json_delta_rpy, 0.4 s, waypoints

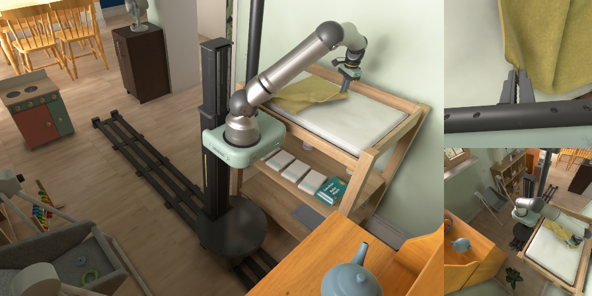R 162 568 971, 0 0 -100, -90 44 0, 4. Base. Camera 740 -731 1689, -57 50 -65, 66 75 1

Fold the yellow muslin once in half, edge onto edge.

{"arm": {"position": {"x": -79.3, "y": 37.4, "z": 34.0}, "rotation": {"roll": 0.0, "pitch": 0.0, "yaw": -0.7}, "grip": 0.00}}
